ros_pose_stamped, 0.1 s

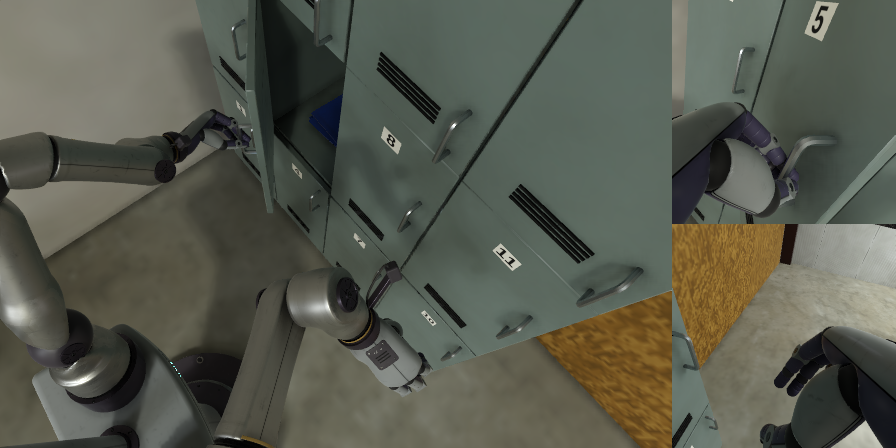R 523 -181 1133, 39 4 -92, -2 -100 -5, 41, tips 17 22 137, 25 80 138, 5 80 138, -15 82 134. L 536 391 996, 67 -47 -58, -57 -82 0, 0, tips 16 -45 135, 23 -55 136, 6 -61 138, -12 -57 133. Camera 325 -173 1931, 27 27 -92, 82 -58 6
right_pose: {position: {x: 0.5231, y: -0.1811, z: 1.1329}, orientation: {x: -0.979, y: 0.017, z: -0.201, w: 0.022}}
right_gripper: {position: 0.0413}
right_thumb: {thumb_x: 0.0167, thumb_y: 0.0223, thumb_z: 0.1367}
right_index: {index_x: 0.0251, index_y: 0.0799, index_z: 0.1378}
right_middle: {middle_x: 0.0055, middle_y: 0.0803, middle_z: 0.1376}
right_ring: {ring_x: -0.0145, ring_y: 0.0816, ring_z: 0.1341}
left_pose: {position: {x: 0.5359, y: 0.3914, z: 0.9956}, orientation: {x: 0.847, y: -0.264, z: 0.439, w: 0.139}}
left_gripper: {position: 0.0000}
left_thumb: {thumb_x: 0.0165, thumb_y: -0.0452, thumb_z: 0.1355}
left_index: {index_x: 0.0228, index_y: -0.0550, index_z: 0.1361}
left_middle: {middle_x: 0.0055, middle_y: -0.0610, middle_z: 0.1376}
left_ring: {ring_x: -0.0123, ring_y: -0.0568, ring_z: 0.1329}

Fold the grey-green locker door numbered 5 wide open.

right_pose: {position: {x: 0.5337, y: -0.1852, z: 1.1361}, orientation: {x: -0.979, y: -0.030, z: -0.203, w: 0.009}}
right_gripper: {position: 0.0427}
right_thumb: {thumb_x: 0.0167, thumb_y: 0.0215, thumb_z: 0.1367}
right_index: {index_x: 0.0253, index_y: 0.0801, index_z: 0.1376}
right_middle: {middle_x: 0.0055, middle_y: 0.0802, middle_z: 0.1375}
right_ring: {ring_x: -0.0149, ring_y: 0.0815, ring_z: 0.1341}
left_pose: {position: {x: 0.5133, y: 0.4152, z: 0.9962}, orientation: {x: 0.849, y: -0.279, z: 0.426, w: 0.145}}
left_thumb: {thumb_x: 0.0207, thumb_y: -0.0735, thumb_z: 0.1219}
left_index: {index_x: 0.0219, index_y: -0.0418, index_z: 0.1296}
left_middle: {middle_x: 0.0055, middle_y: -0.0504, middle_z: 0.1324}
left_ring: {ring_x: -0.0125, ring_y: -0.0541, ring_z: 0.1324}
